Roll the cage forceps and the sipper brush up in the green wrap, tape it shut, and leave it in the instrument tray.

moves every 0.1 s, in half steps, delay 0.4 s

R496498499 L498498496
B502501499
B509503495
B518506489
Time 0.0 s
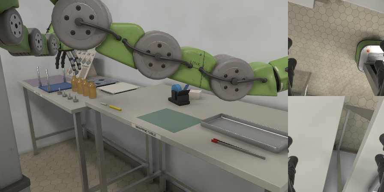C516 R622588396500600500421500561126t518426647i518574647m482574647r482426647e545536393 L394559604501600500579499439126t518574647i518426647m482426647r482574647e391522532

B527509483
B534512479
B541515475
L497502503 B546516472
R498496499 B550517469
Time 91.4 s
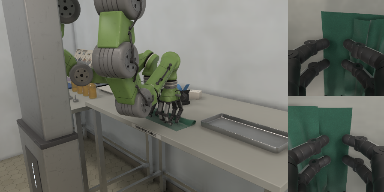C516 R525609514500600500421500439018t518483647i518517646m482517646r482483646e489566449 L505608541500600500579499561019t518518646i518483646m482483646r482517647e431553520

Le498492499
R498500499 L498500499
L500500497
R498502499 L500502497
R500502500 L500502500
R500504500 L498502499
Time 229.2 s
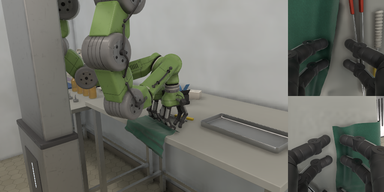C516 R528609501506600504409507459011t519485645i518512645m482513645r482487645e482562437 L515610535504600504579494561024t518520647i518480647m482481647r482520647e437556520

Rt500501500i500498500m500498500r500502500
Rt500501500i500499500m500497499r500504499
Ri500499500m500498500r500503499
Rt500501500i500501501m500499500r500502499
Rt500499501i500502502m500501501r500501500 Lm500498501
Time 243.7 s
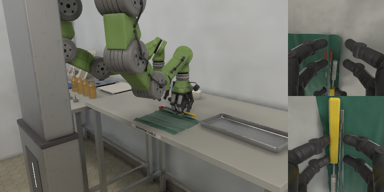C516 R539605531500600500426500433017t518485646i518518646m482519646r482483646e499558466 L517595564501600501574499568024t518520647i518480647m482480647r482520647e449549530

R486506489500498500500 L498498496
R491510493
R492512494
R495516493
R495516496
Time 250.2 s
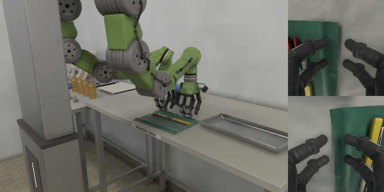C516 R550606531500600500427500431024t518480647i518520647m482520647r482480647e505556470 L524606559501600501573499568024t518520647i518480647m482480647r482520647e453553530

R498508499500498500500 L500508500
R498508499500498500500 L500508500500498500500
R498506499500496500500 L498508499
R498506499 L498508499501498498500
hold
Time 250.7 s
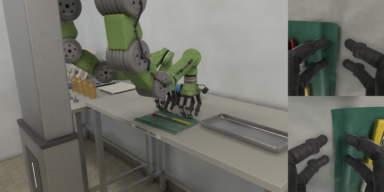C516 R550608532500600500429500430024t518480647i518520647m482520647r482480647e505556470 L524608559500600501572499569024t518520647i518480647m482480647r482520647e453553530

hold
hold
hold
hold
R498502499 L500502500
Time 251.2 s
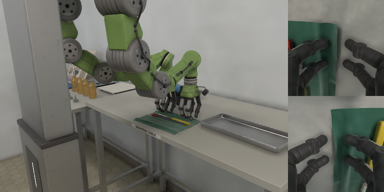C516 R550610532500600500430500428024t518480647i518520647m482520647r482480647e505556470 L524610559501600501571499570024t518520647i518480647m482480647r482520647e453554530

R498504499 L498504499
R498506499 L498504499
R498504499 L498504499
R498504499
hold
L498502499
hold
L498500499
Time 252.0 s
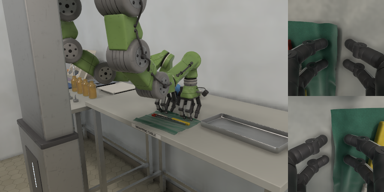C516 R550611532500600500430500428024t518480647i518520647m482520647r482480647e505557470 L525611559501600501571499570024t518520647i518480647m482480646r482520647e453554530

hold
R500502497
hold
Rt500503500i500497500m500497500r500503500 Lt500497500i500503500m500502500r500497500
R498504499t500506500i500495500m500495500r500505500 L498502499t500495500i500505500m500505500r500495500
Rr500505500 Lr500495500
R498502499t500505500i500495500m500496500r500505500 Lt500495500i500505500m500504500r500495500
Rt500505500i500496500m500496500r500505500 Lt500495500i500505500m500504500r500495500
Rt500505500i500496500m500496500r500505500 Lt500495500m500504500r500495500
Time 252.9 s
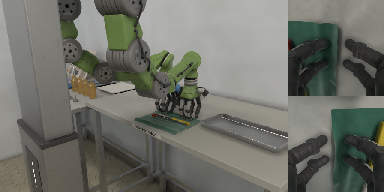C516 R550611532500600500430500428021t518482647i518519646m482518646r482481647e505557470 L525611559501600501571499570021t518518646i518482646m482481646r482518647e453554530

Rt500505500i500496500m500496500r500505500 Lt500495500i500504500m500504500r500495500
Rt500505500i500496500m500496500r500505500 L498500499t500495500i500504500m500504500r500495500
Rt500505500i500496500m500496500r500505500 Lt500495500i500504500m500504500r500495500
Rt500505500i500496500m500496500r500505500 Lt500495500i500504500m500504500r500495500
Rt500505500i500495500m500496500r500505500 Lt500495500i500505500m500504500r500495500
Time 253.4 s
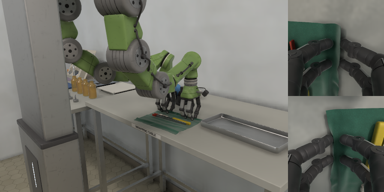C516 R550611532500600500430500428007t518489647i518513646m482512646r482488647e505557470 L525611559501600501571499570007t518511647i518488646m482487646r482512647e453554530

R497502498t500505500i500495500m500495500r500506500 L498502499t500494500m500505500r500494500
Ri500494500m500494500r500506500 Lt500498499i500504499m500506499r500493499
Ri500493499m500493499r500506499 Li500502499m500505499r500497499
R497504498i500492499m500495499r500504499 L498502499t500490495i500512495m500512495r500488494
R497504498t500509495i500488494m500488494r500513493 Lt500484492i500520490m500520490r500479489
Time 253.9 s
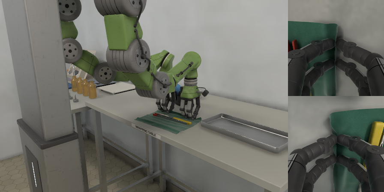C516 R550611532500600500430500428000t518496647i518508647m482508647r482493647e505557470 L525610559501600501571499570000t518506648i518491647m482491647r482507647e453554530

R498502496500498500500t500515492i500480489m500480489r500522488 Lt500479490i500527486m500526486r500472484
Rt500520488i500474484m500473484r500528483
Rt500519489 Lm500526486
R498500499m500474485r500527484
Rt500518490m500476487r500525486
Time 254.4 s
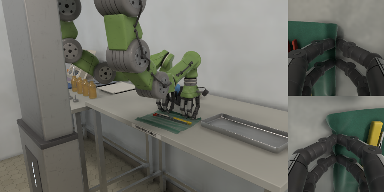C516 R550611532500600500430500428000t518497648i518506648m482507648r482494648e505557470 L525610559501600501571499570000t519506648i518491647m482491648r482506648e453554530

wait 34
Rt500516491i500477487m500478488r500522487 L497498498
Rt500504496i500490493m500491494r500508494
Rt500489499i500506498m500507499r500491499 L497494498
R500498497t500484500i500513500m500514500r500484500 L498492499
Rt500486501i500513501r500484501 L498490499
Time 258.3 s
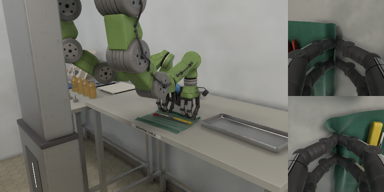C516 R550611532500600500431500428000t518498647i518506648m482505647r482498647e505557469 L525610559501600501571499570000t519505648i518491648m482491647r482505648e453554530

R498496499i500509501r500490501 L496490499
Rt500497500 L496490499
R497498500 L497490498
L498492496
L500494497
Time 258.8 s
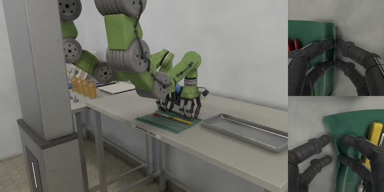C516 R550611532500600500431500428019t518483647i518517647m482517647r482483647e505557469 L524609559501600501571499570000t519505648i518491648m482491647r482505648e453554530

L498496499
hold
hold
hold
hold
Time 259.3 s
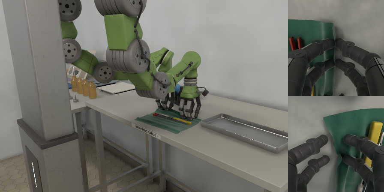C516 R550611532500600500431500428022t518481647i518519647m482519647r482481647e505557469 L524607559501600501571499570000t519505648i518491648m482491647r482505648e452553529

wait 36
R498496499
R498494499
R498492499
R500492497
R498492499
R498494499
hold
hold
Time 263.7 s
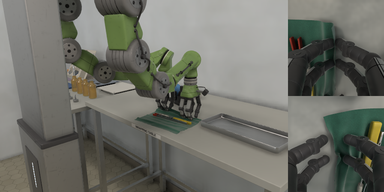C516 R550610532500600500431500428022t518481647i518519647m482519647r482481647e505557469 L524607559501600501571499570000t519505648i518491648m482491647r482505648e452553530

hold
hold
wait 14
Lr500474485
hold
hold
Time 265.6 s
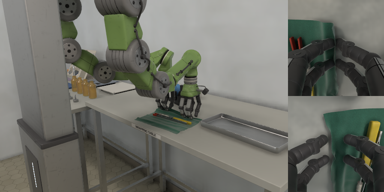C516 R550609532500600500431500428022t518481647i518519647m482519647r482481647e505556469 L524607559501600501571499570000t519505648i518491648m482491647r482505648e452553530

hold
hold
hold
hold
hold
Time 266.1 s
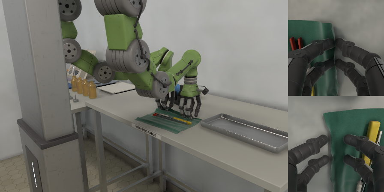C516 R550609532500600500431500428022t518481647i518519647m482519647r482481647e505556469 L524607559501600501571499570000t519505648i518491648m482491648r482505648e452553529

hold
hold
hold
hold
hold
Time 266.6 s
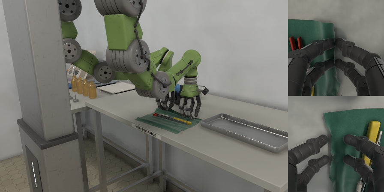C516 R550609532500600500431500428022t518481647i518519647m482519647r482481647e505556469 L524607559501600501571499570000t519505648i518491648m482491648r482505648e452553530

hold
hold
hold
hold
Lr500473484
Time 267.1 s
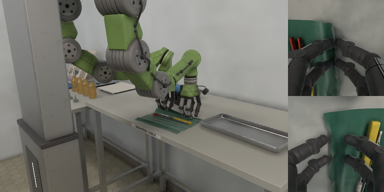C516 R550609532500600500431500428022t518481647i518519647m482519647r482481647e505556469 L524607559501600501571499570000t519505648i518491648m482492647r482505648e452553530

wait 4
R498500499t500497500i500503500m500503500r500497500
R500502500
R500502500i500502500
R502502501
R499502502
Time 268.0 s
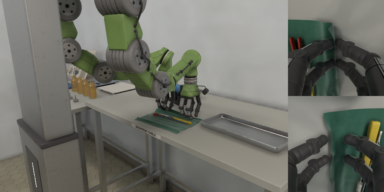C516 R550609532500600500431500428022t518481647i518519647m482519647r482481647e505556469 L524607559501600501571499570000t519505648i518491648m482493647r482506648e452553530

R499504502
hold
R500504500
hold
hold
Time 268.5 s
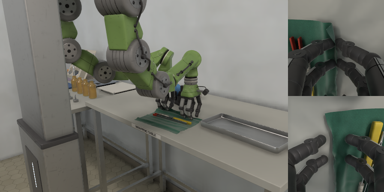C516 R550610532500600500431500428028t518478647i518522647m482522647r482478647e505556470 L524607559501600501571499570000t519505648i518491648m482494646r482507648e452553530

hold
hold
hold
hold
hold
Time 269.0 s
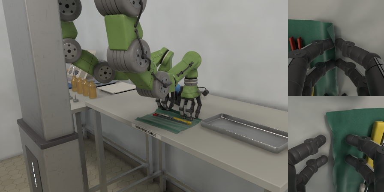C516 R551611533500600500431500428028t518478647i518522647m482522647r482478647e505556470 L524607559501600501571499570000t519505648i518491648m482494646r482507649e452553529

hold
R498502499
R498504499
R498504499
hold
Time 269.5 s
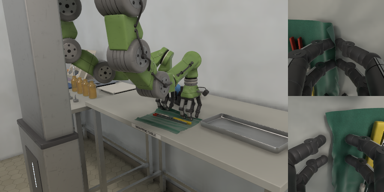C516 R551611533500600500431500428028t518478647i518522647m482522647r482478647e505556470 L524607559501600501571499570000t519505648i518491648m482494646r482507649e452553529

hold
R498502499
Ri500501500
Rr500500499
hold
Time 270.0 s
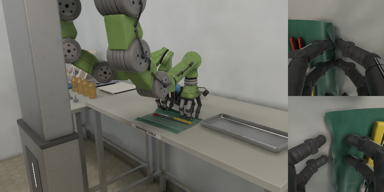C516 R551611533500600500431501428027t518478647i518521646m482522647r482478647e506556470 L524607559501600501571499570000t519505648i518491648m482494646r482507649e452553530

hold
hold
Rr500500501
hold
hold
